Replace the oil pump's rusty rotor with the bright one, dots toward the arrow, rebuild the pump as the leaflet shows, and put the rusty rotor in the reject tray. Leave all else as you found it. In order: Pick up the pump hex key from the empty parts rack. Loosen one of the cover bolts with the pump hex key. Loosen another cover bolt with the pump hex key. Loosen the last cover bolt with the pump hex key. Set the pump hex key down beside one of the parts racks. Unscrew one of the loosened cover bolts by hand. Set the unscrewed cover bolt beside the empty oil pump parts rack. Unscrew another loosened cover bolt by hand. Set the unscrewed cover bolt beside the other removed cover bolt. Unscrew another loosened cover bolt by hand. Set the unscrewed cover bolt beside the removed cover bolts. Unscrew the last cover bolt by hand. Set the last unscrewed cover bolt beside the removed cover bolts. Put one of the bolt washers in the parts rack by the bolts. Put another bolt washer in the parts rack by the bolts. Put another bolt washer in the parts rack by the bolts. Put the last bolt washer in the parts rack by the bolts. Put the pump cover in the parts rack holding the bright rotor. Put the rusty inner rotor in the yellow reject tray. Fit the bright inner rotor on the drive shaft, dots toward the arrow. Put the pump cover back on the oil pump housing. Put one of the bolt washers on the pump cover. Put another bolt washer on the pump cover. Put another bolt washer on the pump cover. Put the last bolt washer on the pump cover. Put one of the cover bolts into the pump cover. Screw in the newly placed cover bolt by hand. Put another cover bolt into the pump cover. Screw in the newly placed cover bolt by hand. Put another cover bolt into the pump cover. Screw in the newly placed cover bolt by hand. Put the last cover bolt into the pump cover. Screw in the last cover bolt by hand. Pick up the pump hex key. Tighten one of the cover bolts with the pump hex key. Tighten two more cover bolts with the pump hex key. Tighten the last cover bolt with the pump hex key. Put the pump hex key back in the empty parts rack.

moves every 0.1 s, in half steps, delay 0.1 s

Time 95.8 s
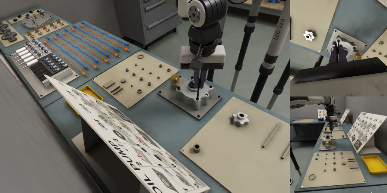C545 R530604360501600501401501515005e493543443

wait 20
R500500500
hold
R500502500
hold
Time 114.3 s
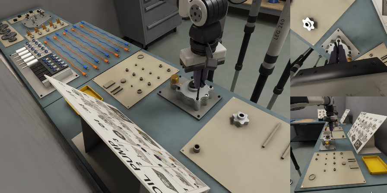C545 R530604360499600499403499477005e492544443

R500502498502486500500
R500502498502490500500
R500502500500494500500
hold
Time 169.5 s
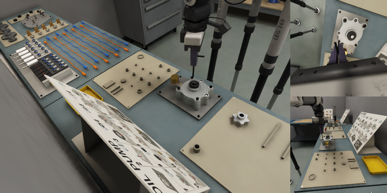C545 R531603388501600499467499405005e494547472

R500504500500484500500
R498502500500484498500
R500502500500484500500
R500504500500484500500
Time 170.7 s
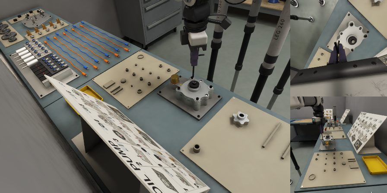C545 R531603388501600499503499400005e493551471

R500504500500484500500
R500504500500484500500
R500502500500484498500
R500504500500484498500
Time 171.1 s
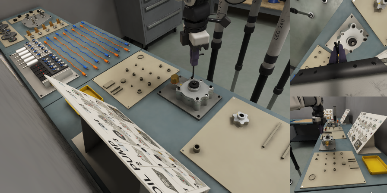C545 R531603389501600499516499401005e493552471

R500504500500484500500
R500502500500484500500
R500504500500484500500
R500504500500484500500
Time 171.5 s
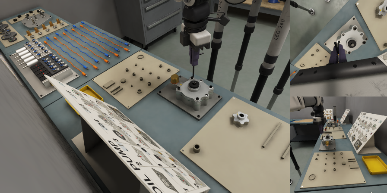C545 R531603389502600499527499404005e493553471

R500502500500484500500
R500502500500484500500
R500504500500484500500
R500504500500482500500
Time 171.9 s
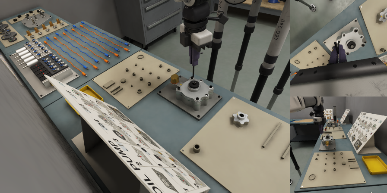C545 R531603389502600499538499408005e493554471

R500504500502482500500
R500502500502484500500
R500502500500484500500
R500504500500484500500
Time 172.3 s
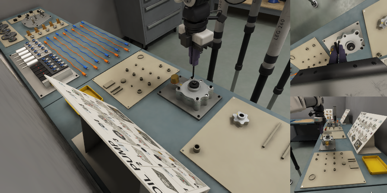C545 R531603389502600500550499413005e492555470

R500504500500484500500
R500502500500484500500
R500502500500484500500
R500504500500484500500
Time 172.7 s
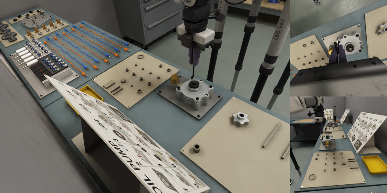C545 R531603389502600500560499420005e492556470

R500504500500484500500
R500502500500484500500
R500504500500484500500
R500504500500484500500
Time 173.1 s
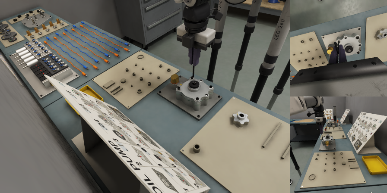C545 R531603389502600501569499428005e492557470

R500502500500484500500
R498502500500484498500
R498504500500484498500
R500504500500484500500
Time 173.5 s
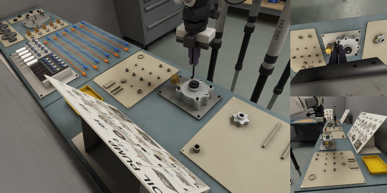C545 R531603389502600501577499437005e492558470

R500504500500484502500
R500502500500484500500
R500502500500484500500
R500504500500484500500
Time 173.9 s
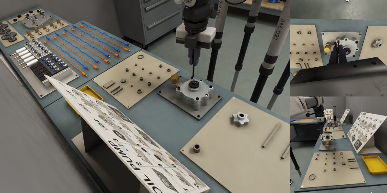C545 R531603389502600501585499447005e492559469

R500504500500484500500
R500504500500484500500
R500502500500484500500
R500502500500486500500
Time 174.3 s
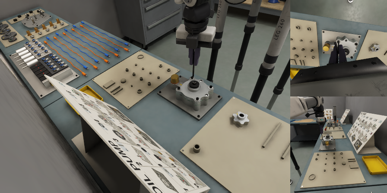C545 R531603389501600501590499457005e492559469

hold
hold
R500500500
R500498500
R500494500e502486502
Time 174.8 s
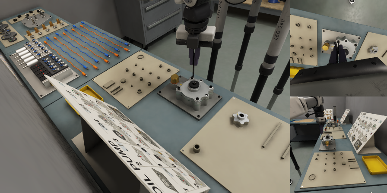C545 R531603389501600501592499462005e492560469

R500492500
R500492498e502482502
hold
hold
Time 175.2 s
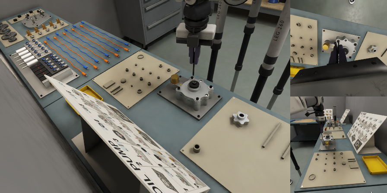C545 R531602389501600501592499461005e492557469

hold
R500500500500506500500e500490502
R500500500500536500500e504468508
R500500500500568500500
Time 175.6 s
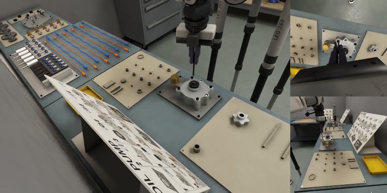C545 R531601389502600501590499457005e492555469

R500500500500584500500
R500498500500586500500
R500500500500586500500
R500500500498586500500
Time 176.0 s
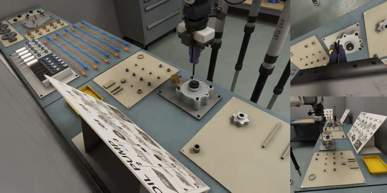C545 R531601389501600500548499412005e493548471

R500500500498586500500e506480508
R500500500500586500500e504486504
R500500498500586500500
R500498498500586500500
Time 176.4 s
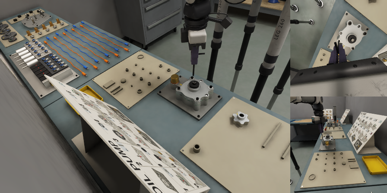C545 R531602388501600499485499401005e495543472

R500498502498586500500
R500500502498586500500
R500500500500586500500
R498500500500586498500e506480498
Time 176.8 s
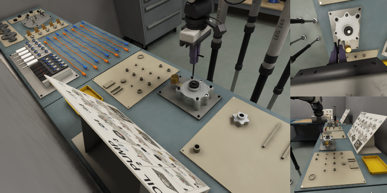C545 R531601388500600498428498431005e497536474

R500500498500588500500e500502498
R498500498500582500500e494518496
R498500500500550500500
hold
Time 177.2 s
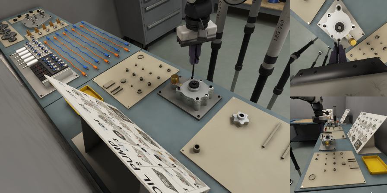C545 R530601388499600498401499484005e497536473

hold
R502500500500500500500
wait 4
R498500500
hold
hold
R500502502
hold
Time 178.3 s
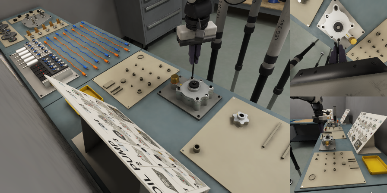C545 R530601388499600498401499487005e497536473

hold
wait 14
R500502498
R500504498
R500504500
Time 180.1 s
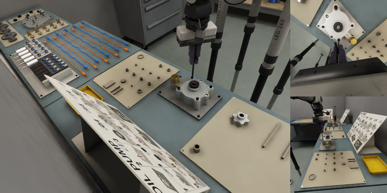C545 R530602388499600498401499487005e497536473

R500504500
R500504500
R500504500
R500504500
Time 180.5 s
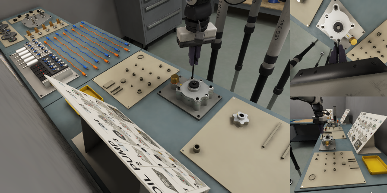C545 R530603388499600498401499487005e497536473

R500504500
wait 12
R500502500
R500500502
hold
hold
R500498502
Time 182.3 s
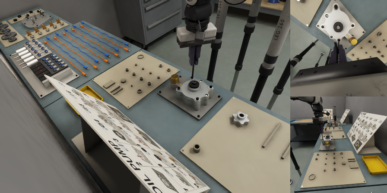C545 R531603389499600498401499487005e497536473

hold
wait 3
R500502500
R500504500
R500504500
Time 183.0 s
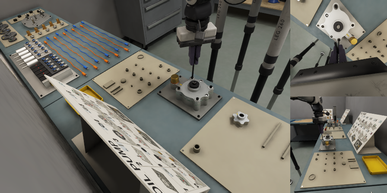C545 R531603389499600498401499487005e497536473

R500504500
R500506500500504500500
R500504500500512500500
R500504500500518500500
R500504500500520500500
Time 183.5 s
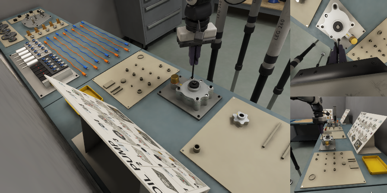C545 R531603389499600498400499491005e497536473

R500506500500518500500
R500506500500518500500
R500504500500520500500
R500504500500520500500
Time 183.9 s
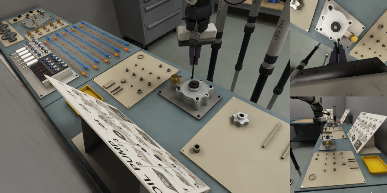C545 R531603389498600498400498505005e498534473

R500504500500518500500
R500504500500518500500
R500506500500520500500
R500504500500520500500
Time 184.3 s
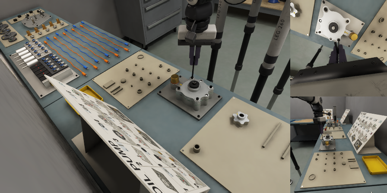C545 R531603389498600499402498519005e498532473

R500504500500514500500
hold
R500502500500502500500
hold
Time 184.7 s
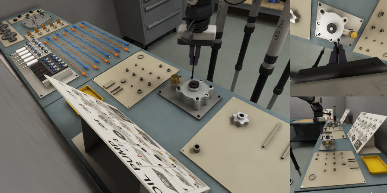C545 R531603389498600499404498528005e499531473

R500500500
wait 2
R502498498
hold
R500500500
hold
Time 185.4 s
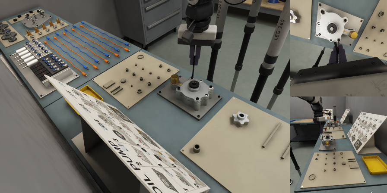C545 R531603389498600499404498529005e499531472

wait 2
R500502500
R500504498
R500506498
R500506498500496500500
R500504500500488498500
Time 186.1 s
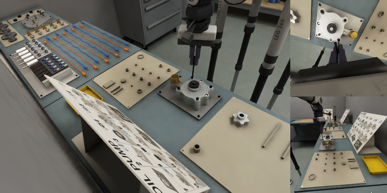C545 R531603389498600499404498529005e499531472

R500504500500484498500
R500504500500482500500
R500504500500480500500
R500504500500480500500
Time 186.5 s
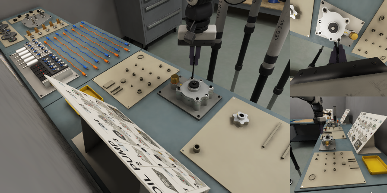C545 R531603389498600499402498518005e498532472

R500504500500482500500
R500504500500482500500
R500504502500480500500
R500506502500480500500
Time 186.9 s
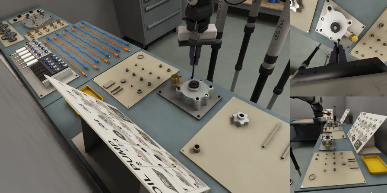C545 R531603389498600499400498505005e498534473

R500504502500482500500
R500504502500482500500
R500504500502486500500
R500504498502492500500
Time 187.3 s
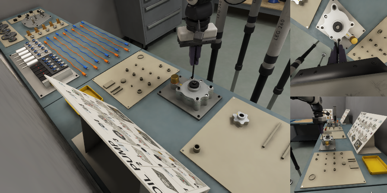C545 R531603389498600498400498491005e497535473

R500502500
hold
R500500500
R500500498
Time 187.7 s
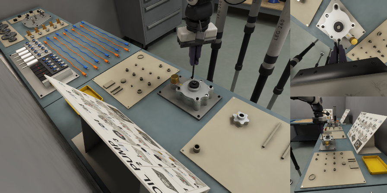C545 R531603389498600498401498487005e497535473

R500500496
hold
R500500498
hold
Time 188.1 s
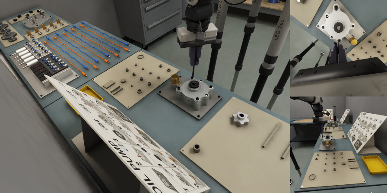C545 R531603388498600499401498487005e497535472

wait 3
R500502500
R500504500
R500506500
R500506500500504500500
R500504500500512500500
R500504500500518500500
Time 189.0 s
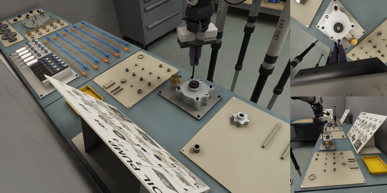C545 R531603388498600499401498490005e497535472

R500504500500518500500
R500504502500518500500
R498504502500518498500
R498506502500520498500
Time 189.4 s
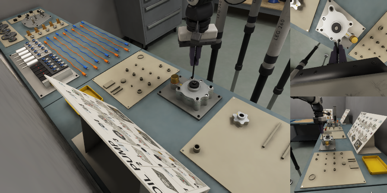C545 R531603388498600498400498503005e498534472

R498504500500520500500
R500504500500518502500
R500504500500518500500
R500504500500520500500
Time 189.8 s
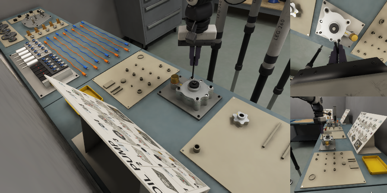C545 R531603388498600498401498517005e498532472

R500506500500520500500
R500504502500514500500
hold
R500502500
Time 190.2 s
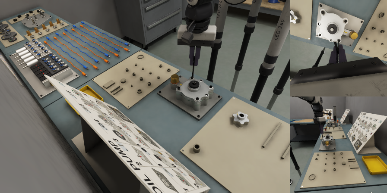C545 R531603388498600498404499528005e499531472

hold
R498500500
R498498502
hold
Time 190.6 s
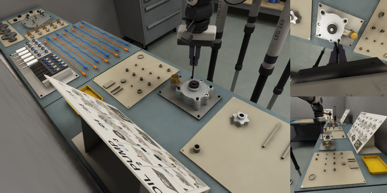C545 R530603388498600499404499528005e499531472

R498500502
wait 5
R500502500
R500504500
R500506500
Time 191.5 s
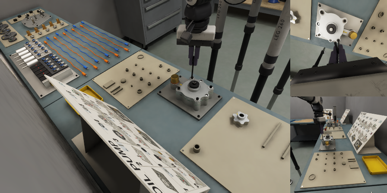C545 R530603389498600499404499528005e499531473

R500506500500496500500
R500504500500490500500
R500504500500484500500
R500504500500482500500
R500504500500480500500
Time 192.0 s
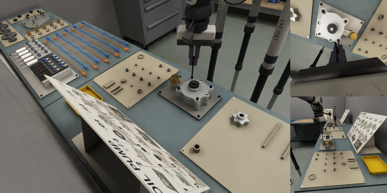C545 R530603389498600498402498522005e499532473

R502504500500480500500
R502504498502482500500
R502504498502482500500
R498504500500480498500
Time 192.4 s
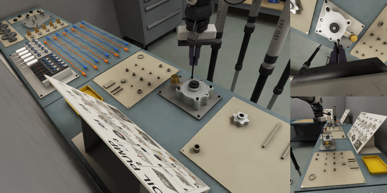C545 R530603388498600499400498508005e498533472

R498504500498480498500
R500506500500482500500
R500504500500482500500
R500500500500506500500
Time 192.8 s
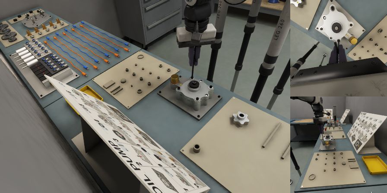C545 R530603388499600498400499494005e497535473

hold
hold
hold
hold
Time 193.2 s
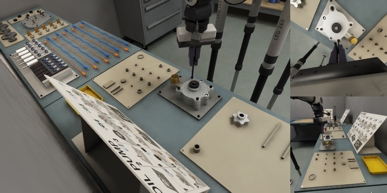C545 R530603388499600498400499497005e498534473

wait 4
R500500500500498500500
R500502500500494500500
R500502500500490500500
R500502500500488500500
R500502500500488500500
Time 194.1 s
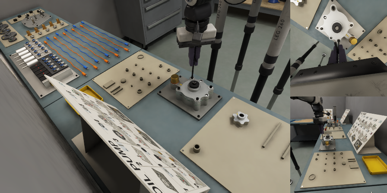C545 R530603388499600498400498492005e497535473

R500502500500488500500
R500500500500488500500
R500500500500490500500
R500502500500490500500
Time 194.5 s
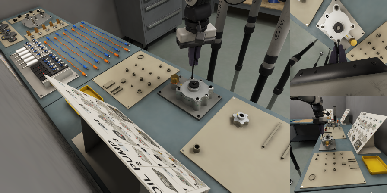C545 R530603388499600498401498483005e497536473

R500502500500488500500
R500502500500488500500
R498500500500488498500
R498500500500488498500
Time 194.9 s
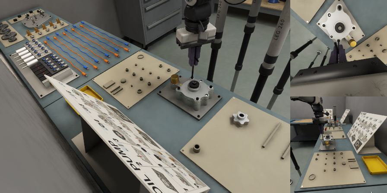C545 R530603388499600498403498475005e497537473

R500500500500490500500
R502502500500490502500
R502502500500488502500
R500500500500488500500
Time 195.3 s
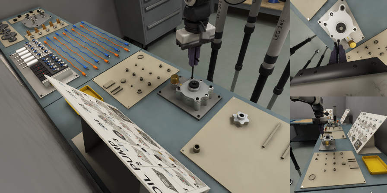C545 R530603388499600498406499467005e496538473

R498500500500488498500
R500500500500488500500
R500502500500490500500
R500500500500504500500
